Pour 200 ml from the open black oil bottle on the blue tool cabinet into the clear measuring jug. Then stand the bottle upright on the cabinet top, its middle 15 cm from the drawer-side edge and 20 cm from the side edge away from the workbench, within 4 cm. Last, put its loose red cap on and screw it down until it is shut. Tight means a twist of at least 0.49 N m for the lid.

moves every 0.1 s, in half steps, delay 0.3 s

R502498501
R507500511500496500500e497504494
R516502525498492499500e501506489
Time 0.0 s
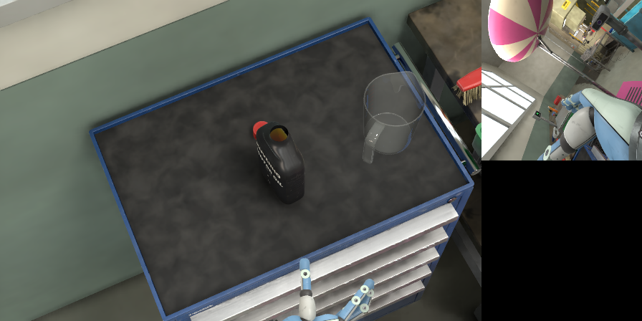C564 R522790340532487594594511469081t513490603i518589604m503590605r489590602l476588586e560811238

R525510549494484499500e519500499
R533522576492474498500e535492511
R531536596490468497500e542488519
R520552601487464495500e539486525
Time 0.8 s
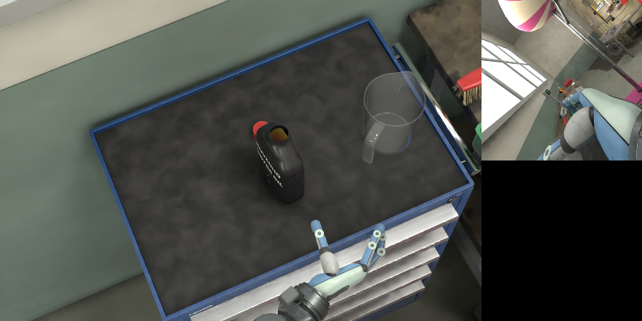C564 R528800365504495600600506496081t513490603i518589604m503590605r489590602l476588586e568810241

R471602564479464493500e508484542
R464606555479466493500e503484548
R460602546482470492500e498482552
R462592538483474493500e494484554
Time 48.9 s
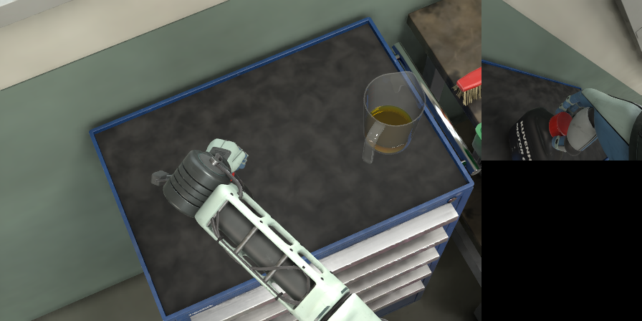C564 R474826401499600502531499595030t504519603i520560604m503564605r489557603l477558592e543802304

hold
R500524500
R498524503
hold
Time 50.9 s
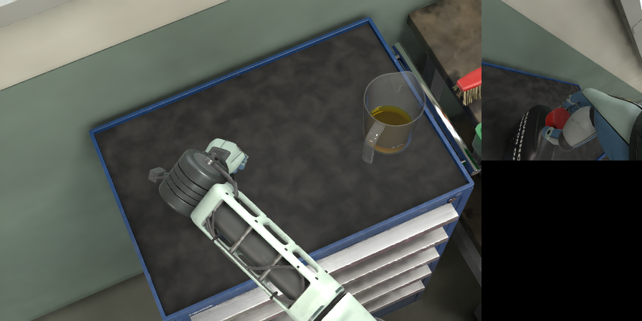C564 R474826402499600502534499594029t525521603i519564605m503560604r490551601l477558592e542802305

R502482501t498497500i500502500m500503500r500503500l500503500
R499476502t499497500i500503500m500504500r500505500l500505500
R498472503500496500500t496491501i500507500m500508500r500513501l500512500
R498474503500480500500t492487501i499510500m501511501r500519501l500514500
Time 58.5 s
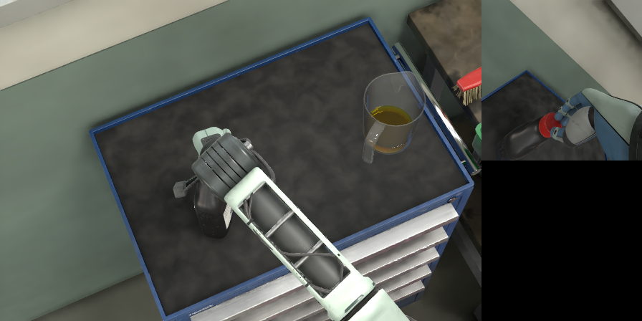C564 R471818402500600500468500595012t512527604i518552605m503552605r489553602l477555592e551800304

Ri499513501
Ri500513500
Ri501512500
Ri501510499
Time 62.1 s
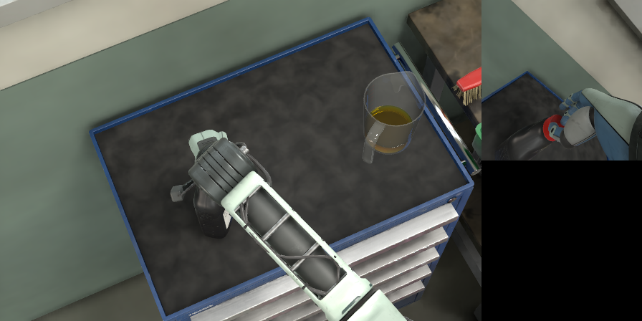C564 R469821402499600502467498594021t520530600i518577605m504551602r489547602l477555592e550800304

R498502503500500500500
R498502503500496500500
Rm499499502r501504499
Rm499494501r501504499
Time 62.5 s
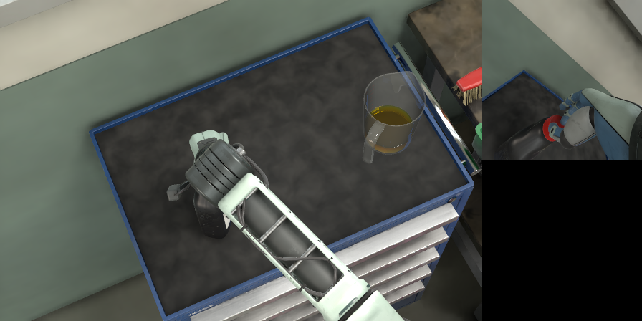C564 R469821402499600503474497596022t520530601i518577605m504551602r489547602l477555592e549801304

Rm500495501r501503499
R502508497
hold
hold
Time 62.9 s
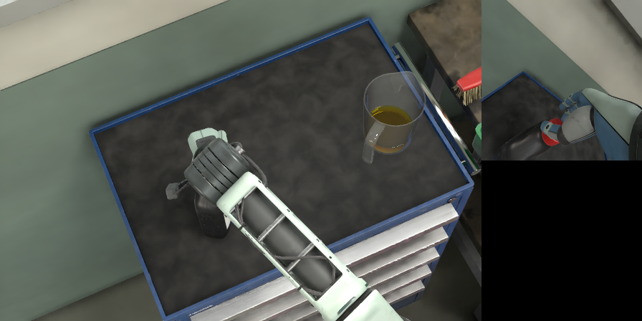C564 R468820403499600504472496596029t531525602i518577605m503557605r490550603l477555592e549801304

R502498497
R502488497497498501500
R505480491496486500500
R509476484496472500500
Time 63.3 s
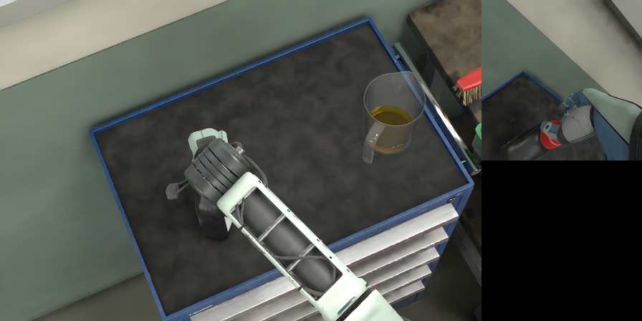C564 R468820403499600503472496596027t531525602i518577605m503553604r490551602l477555592e549801304

R512478479496466500500
R512484479496466500500
R510492487498478499500
hold
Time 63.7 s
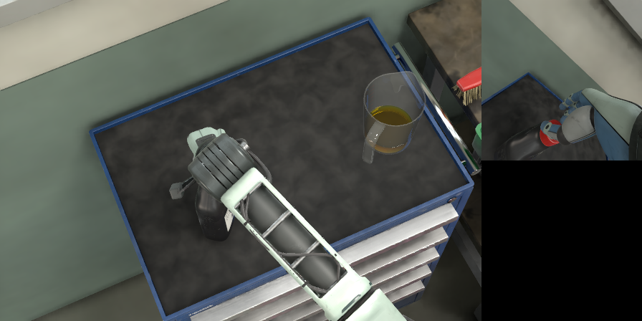C564 R469817401499600501462499593028t531525602i518577605m503554606r490551602l477555592e551800304

hold
hold
Rt483486502i500489500m500490497r501487494l502488497
Rt482474502i501489501m500487493
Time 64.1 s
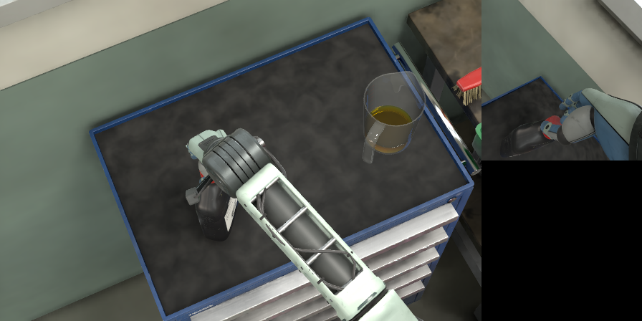C564 R470816398500600499447501585028t531525602i518577605m503554606r490551602l477555592e553800304

Rt487477502i501486499m501487493r501488493l504489496
Rt495483500i501486498m501488492r501489492l505490495
Rt498487498i500486497m501489491r501489491l504490494
Rt499490498i500486496m500490491r501490491l503491494
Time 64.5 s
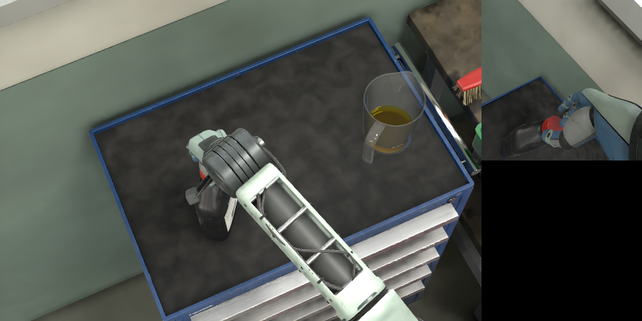C564 R470816398500600499448501585032t518513605i518568606m503545603r491541598l478545590e553800304

Ri499487495m500491490r501491490l504492493
Ri498487494m500492489r501492490l504492492
Ri498488493m500494490r501494491l504493492
Ri499489492m500497492r501497493l503495493
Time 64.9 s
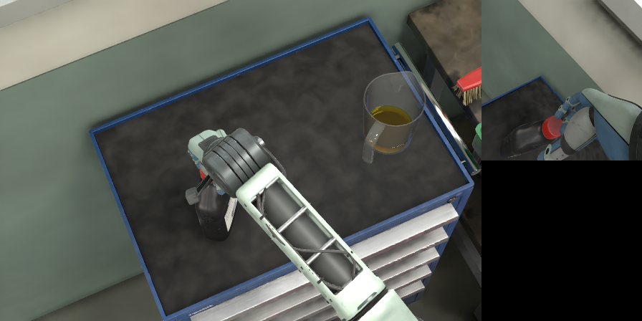C564 R470816398500600499448501585036t513492604i519551602m505531591r492528587l483533583e553800304

Ri499489492m500499494r500499495l503497494
Ri499491492m500500495r500500496l503499495
Ri499495494m500500496r500500499l502500498
Rt514509502i501509506m500502503r500501500l502500498
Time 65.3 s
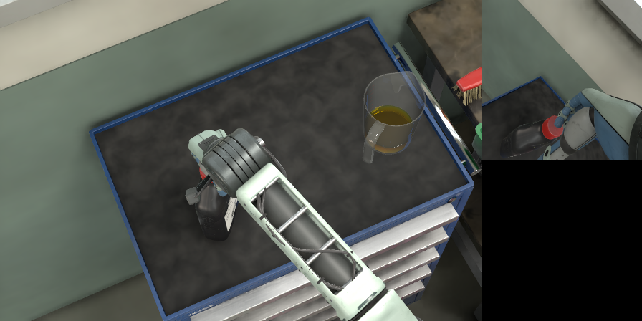C564 R470816398500600499448501585026t513489603i517535594m504522579r493519575l484524574e553800304

Rt538531498i504541518m500522526r498511515l501503503
Rt549556484i506572509m499566534r494544533l494520516
Rt532572467i504576487m499593510r492582521l484551518
Rt498567462i502551478m499579485r494582498l480568500
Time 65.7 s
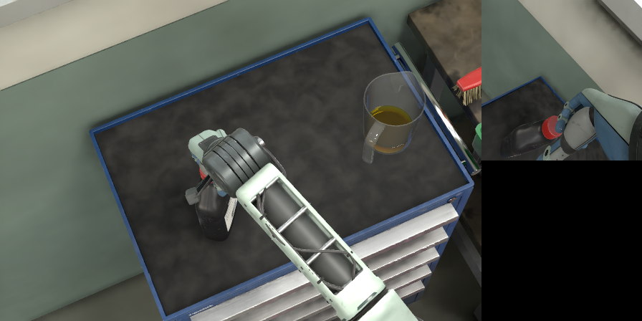C564 R470816398500600499448501585022t516491604i516529588m504523574r494519571l484523571e553800304

Rt484542475r497558477l489556485
Rt485520487i500508492l495528483
Rt491508495i500503497m500505495l501508493
Rt495504497l501503497
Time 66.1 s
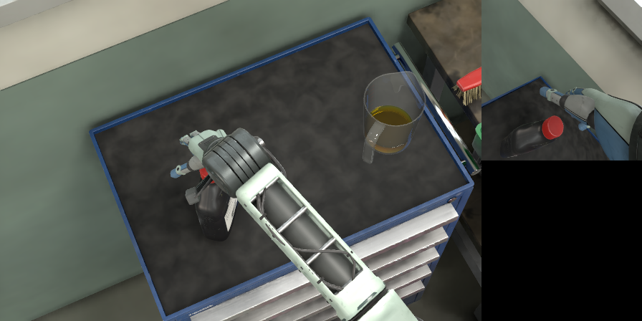C564 R470816398500600499448501585035t564566576i522613589m503614599r486596600l469573590e553800304

R501500498503500502500t497502499l501503497
R500502500507502504500t499500500m500500499
R500502504514504508500m500500499
R498504508519506511500
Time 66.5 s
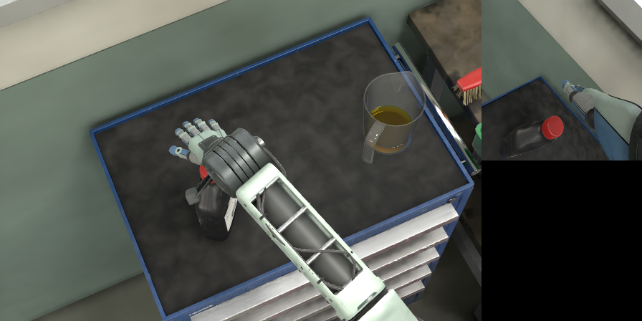C564 R470816398500600499448501585025t548587562i522621581m503629586r485621582l466601574e553800304

R497508510524508511500
R496512511527508513500
R493520512527508513500m500500501
R492528514524508514500
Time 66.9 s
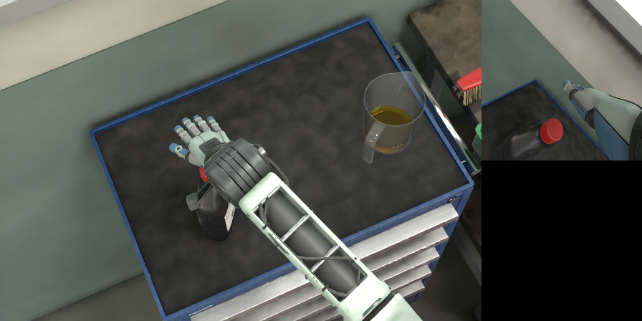C564 R469817400495600509450490586025t547587562i522621581m503629585r485621582l466603572e557799302

R491538516523508513500
R493542517522506510500
R492542514518504508500m500500499
R493538512514504508500m500501499
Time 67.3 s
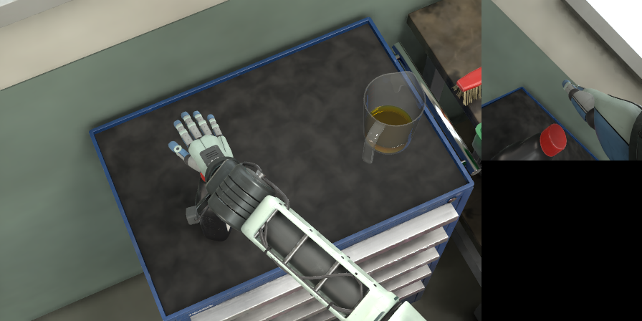C564 R467821403487595528457469585026t547587562i522621581m503629585r485621582l466603572e563798299

R497528510509504505500m500500499
R500516504505502503500
hold
hold
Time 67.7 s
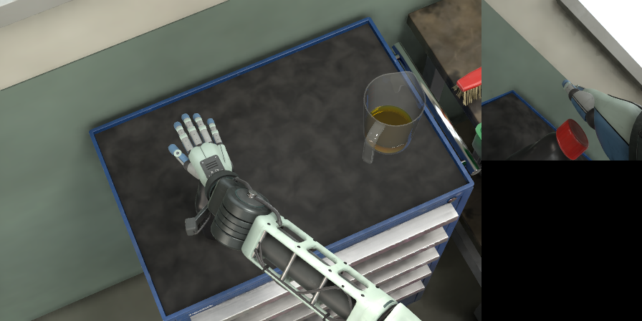C564 R464830407482589541463455581026t547587562i522621581m503629585r485621582l466603572e564798298

R503498499
hold
hold
hold
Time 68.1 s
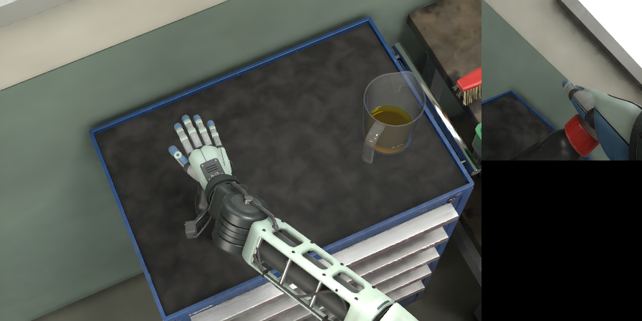C564 R464833408481588543464453581025t547587562i522621581m503629585r485621582l466603572e563798298

R499504497
R496512495
R498516496
R501514498
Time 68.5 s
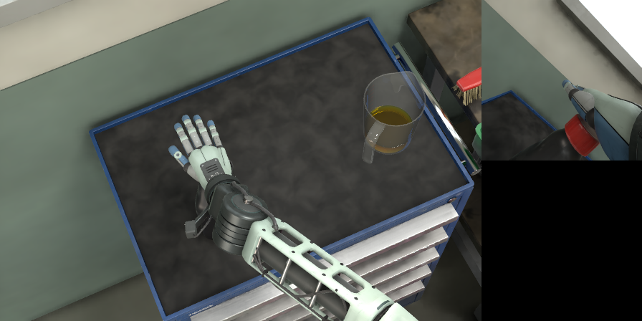C564 R464833408481588543464453581025t547587562i522621581m503629585r485621582l466603572e563798298

R500514500501500503500
R500514500502500504500
R502516501t502500500
R502522501502500504500
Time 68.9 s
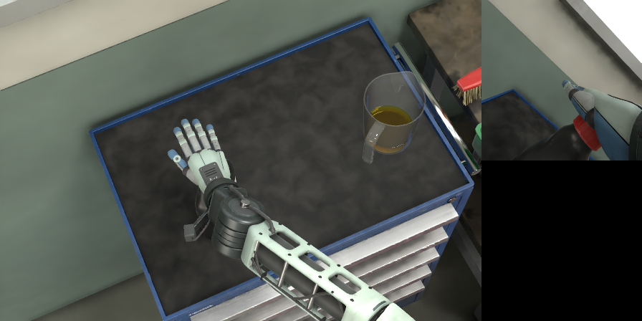C564 R463836407481588543464453581025t547587562i522621581m503629585r485621582l466603572e562798298

R499524502t499501500
R498528503501502505500t497501500
hold
Rt497501500
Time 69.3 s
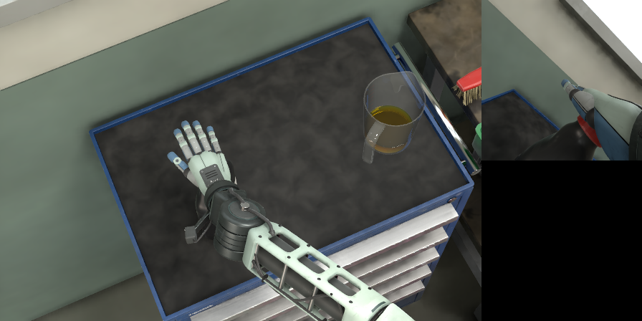C564 R463837407480588544464452580026t549586562i522621581m503629585r485621582l466603572e563798298

R499528506508500502500t498501500
Rt497501500
Rt498501500
hold
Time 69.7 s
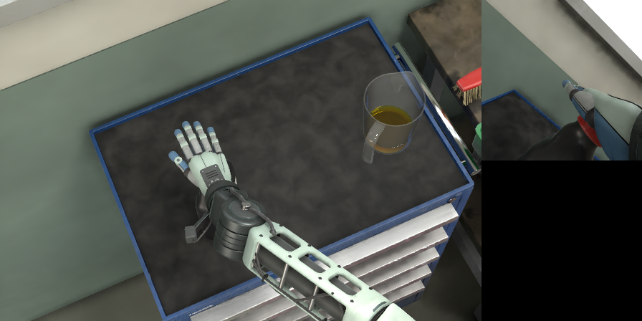C564 R463837407479588542466453581025t547587562i522621581m503629585r485621582l466603572e562798298

R498534508507502499500
R497542510t499500500
R497546510509500500500t499500500
R498548508
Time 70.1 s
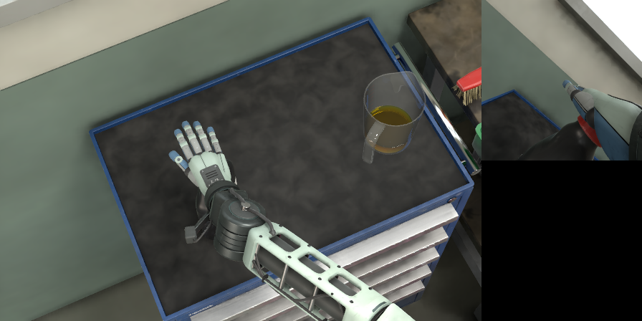C564 R463837407479588543465452581025t546588562i522621581m503629585r485621582l466603572e562798298

R498550508
Rt498501500
hold
hold
